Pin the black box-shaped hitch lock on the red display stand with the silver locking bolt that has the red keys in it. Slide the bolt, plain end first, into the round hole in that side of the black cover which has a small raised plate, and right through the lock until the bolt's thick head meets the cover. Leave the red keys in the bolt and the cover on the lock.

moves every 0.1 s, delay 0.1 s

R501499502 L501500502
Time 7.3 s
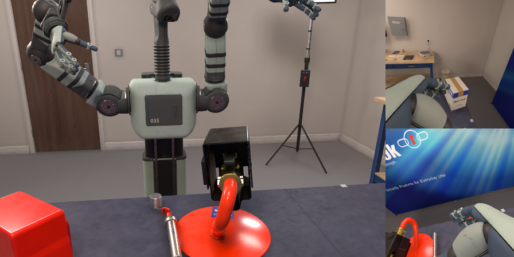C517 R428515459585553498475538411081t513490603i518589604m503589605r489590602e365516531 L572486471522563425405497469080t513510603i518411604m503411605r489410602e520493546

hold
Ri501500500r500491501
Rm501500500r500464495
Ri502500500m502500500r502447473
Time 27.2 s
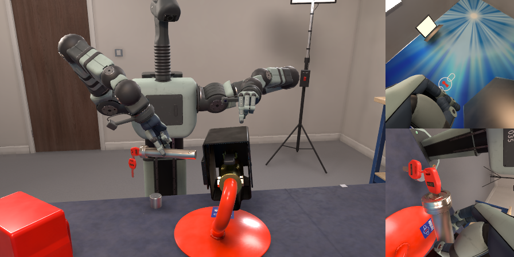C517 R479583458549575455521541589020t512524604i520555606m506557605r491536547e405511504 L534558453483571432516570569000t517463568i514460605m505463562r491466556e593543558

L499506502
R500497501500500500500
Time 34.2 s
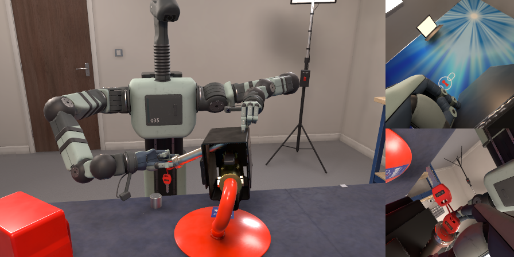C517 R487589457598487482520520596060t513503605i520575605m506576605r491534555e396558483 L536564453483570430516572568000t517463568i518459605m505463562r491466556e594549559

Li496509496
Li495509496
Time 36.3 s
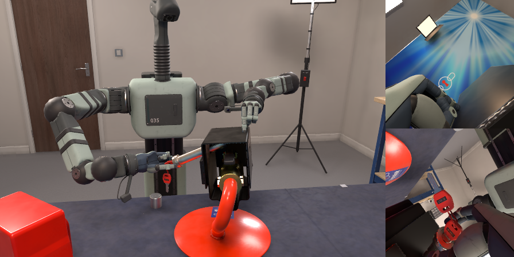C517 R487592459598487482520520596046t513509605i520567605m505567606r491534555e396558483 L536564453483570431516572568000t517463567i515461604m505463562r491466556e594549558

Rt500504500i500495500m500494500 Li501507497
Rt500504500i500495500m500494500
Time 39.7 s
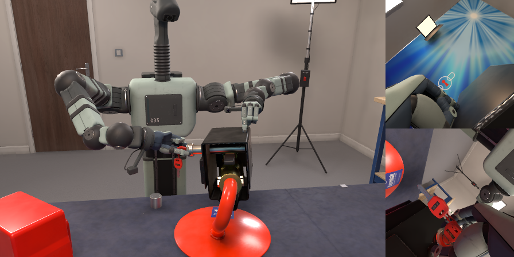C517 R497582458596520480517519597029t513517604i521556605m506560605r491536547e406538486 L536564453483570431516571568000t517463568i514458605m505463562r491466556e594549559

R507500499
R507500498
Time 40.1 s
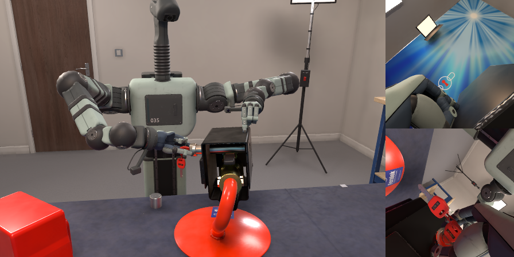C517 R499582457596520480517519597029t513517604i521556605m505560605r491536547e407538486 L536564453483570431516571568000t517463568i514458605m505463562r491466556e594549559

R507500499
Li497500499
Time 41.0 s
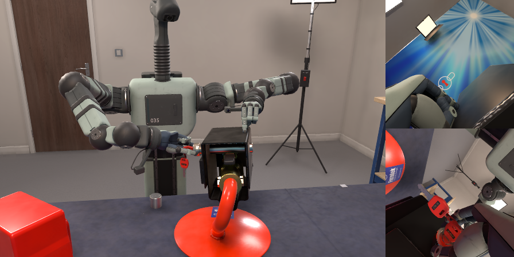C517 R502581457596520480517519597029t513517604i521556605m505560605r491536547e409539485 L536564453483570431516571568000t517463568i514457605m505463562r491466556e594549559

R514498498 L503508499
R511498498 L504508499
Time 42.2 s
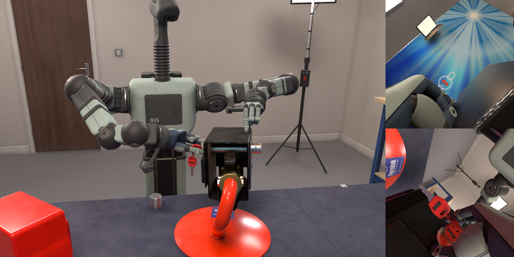C517 R507580456596520480517519597029t514517604i521556606m505561605r491536547e414541484 L538565453483570431516571568000t517463568i514458605m505463562r491466556e595550559

R489499503
R479499505t500499500i500501500m500500499 L501506499
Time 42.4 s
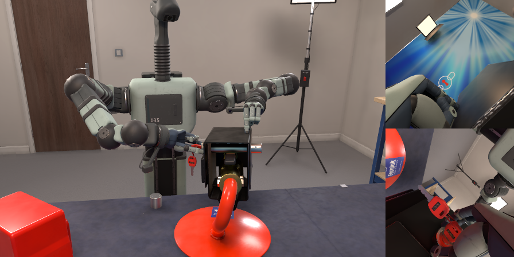C517 R506580456596520480517519597032t513516605i521558606m506562606r491536547e413540484 L538565453483570431516571568000t517463568i514458605m505463562r491466556e595550559

R469497506500499500500m500501500 L501504500
R464492510t500496500i500506500m500505500r500499502 L500503500
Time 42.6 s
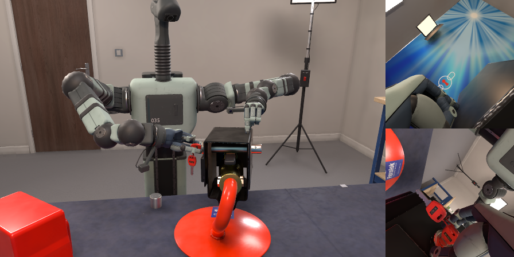C517 R503580457596520479517519597032t513515605i521558606m506562606r491536547e410538485 L538565453483570431516571568000t517463568i514458605m505463562r491466556e595550559

R465487513t500493500i499511500m500508500r500499504 L501501500i497499499
R471483514t499491500i499513500m500510500r500499504 L502500501
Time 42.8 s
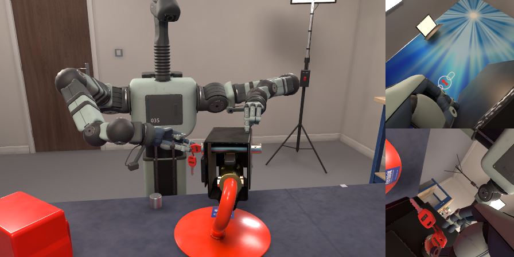C517 R495578459596520480516519597035t513514605i521560606m506564606r491536548e404535487 L538564453483570431516571568000t517463568i514458605m505463562r491466556e595550559

R478482514t499490500i499512500m500510500r500499505 L502497501i497498500
R485485511t500494500m500506500r500499504e484489512 L502492502
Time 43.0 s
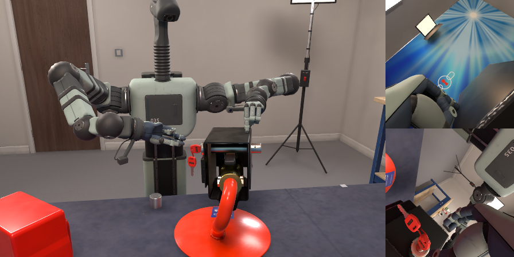C517 R488575461596520480516519597047t513509605i520568606m506570606r491535551e399531491 L538564453483571431516571569000t517463568i514458605m505463562r491466556e595550560

R490489507t500497500e489495507 L502485504
R494494504500500500500r500500502e494498503 L505477508i499499500
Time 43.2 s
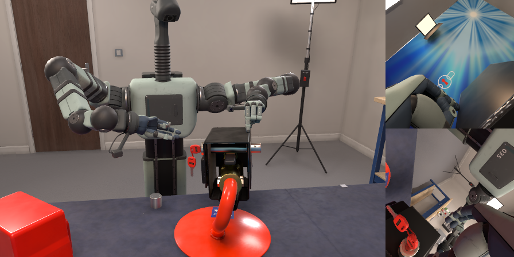C517 R485571464596520480516519597059t513504605i520574606m506575606r491534554e395528494 L539563453483571432516570569000t517463568i514459605m505463562r491466556e595549560

Re498500500 L510471512i500499500e501506508
L513468514i500499500e502508507
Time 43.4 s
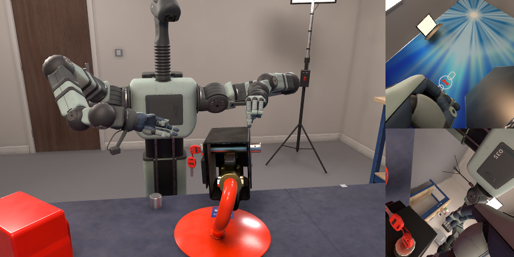C517 R484570464596520480516519597060t513503605i520575606m506576606r491534555e394527495 L540559454483571432516570569000t517463568i514459605m505463562r491466556e595549561

L514469513e501506504
L510475510i500499501
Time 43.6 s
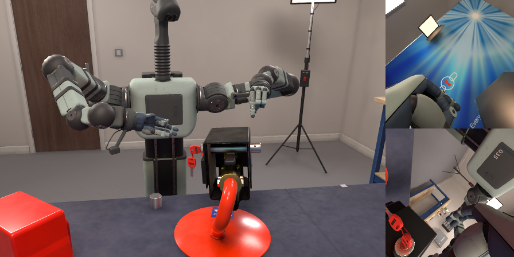C517 R484570464596520480516519597060t513503605i520575606m506576606r491534556e394527495 L543552457483571432516571569000t517463567i515460604m505463562r491466556e595551563

L506484507
L502491505i500499500
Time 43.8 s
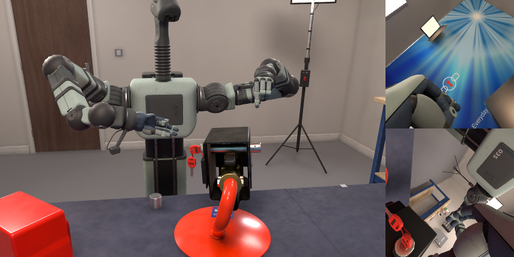C517 R484570464596520480516519597060t513503605i520575606m506576606r491534556e394527495 L546547459483571432516570569000t517463567i515461604m505463562r491466556e595552564

hold
L499499501
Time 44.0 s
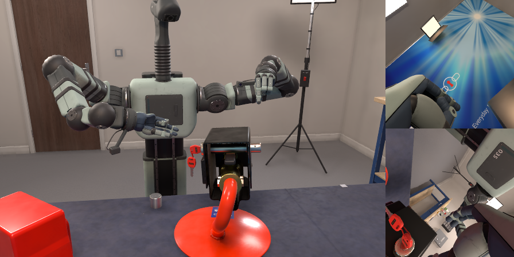C517 R484570464596520480516519597060t513503605i520575606m506576606r491534556e394527495 L546545460483571432516570569000t517463568i515460605m505463562r491466556e595552564

hold
hold
hold
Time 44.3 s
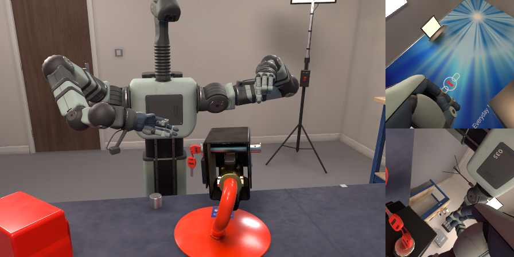C517 R484570464596520480516519597060t513503605i520575606m506576606r491534556e394527495 L546545460483571432516570569000t517463568i515460604m505463562r491466556e595552564

R498499502
R497499502 L498500501
hold
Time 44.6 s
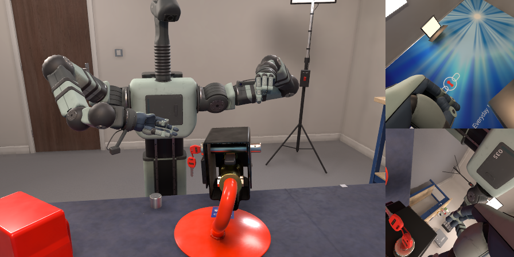C517 R484570464596520480516519597060t513503605i520575606m506576606r491534556e394527495 L546545460483571432516570569000t517463568i515460604m505463562r491466556e595552564

hold
hold
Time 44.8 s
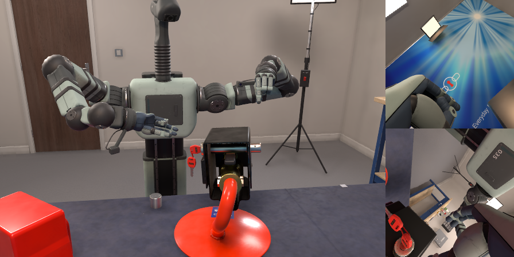C517 R483570464596520480516519597060t513503605i520575606m506576606r491534556e393527495 L546545460483571432516570569000t517463568i515460604m505463562r491466556e595552564

hold
hold
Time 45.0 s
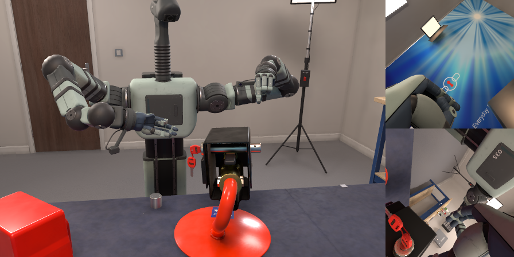C517 R483570464596520480516519597060t513503605i520575606m506576606r491534556e393527495 L546545460483571432516570569000t517463568i515460604m505463562r491466556e595552564

hold
hold
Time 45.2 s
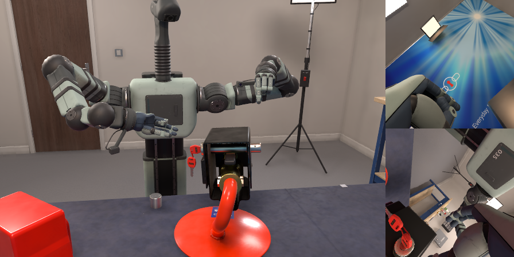C517 R483570464596520480516519597060t513503605i520575606m506576606r491534556e393527495 L546545460483571432516570569000t517463568i515460604m505463562r491466556e595552564

hold
hold
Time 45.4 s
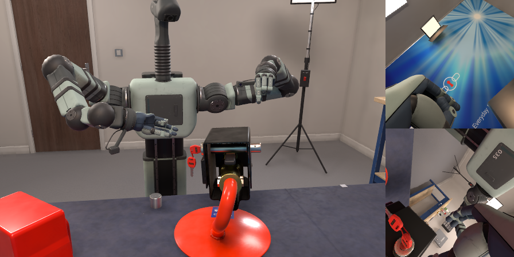C517 R483570464596520480516519597060t513503605i520575606m506576606r491534556e393527495 L546545460483571432516570569000t517463568i515460604m505463562r491466556e595552564

done
